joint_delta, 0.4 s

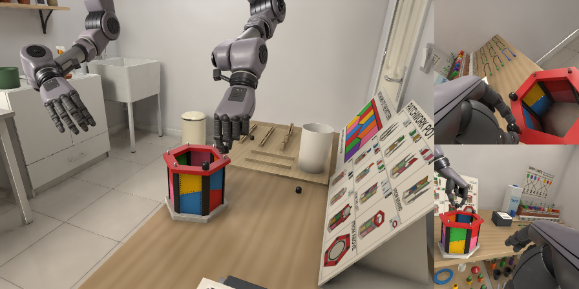R joints -7 -5 76 -124 63 111, 349 12 182, -16 43 -89, 63 73 24, 96, tips 15 -12 123, 26 105 124, 5 106 125, -16 106 122, -40 102 103. L joints -32 23 106 11 -35 11, 303 386 168, 2 3 -100, -100 0 -2, 3, tips 15 -34 124, 22 -60 126, 5 -44 64, -12 -42 57, -28 -39 52. Torso joints 732. Base. Camera 865 594 426, -85 -35 -39, -39 92 2

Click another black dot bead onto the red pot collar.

Rt500500500i500500500m500500500r500500500 L503497490502506494497t501494498i500507498m500500500r500501501l500501501 B500500500
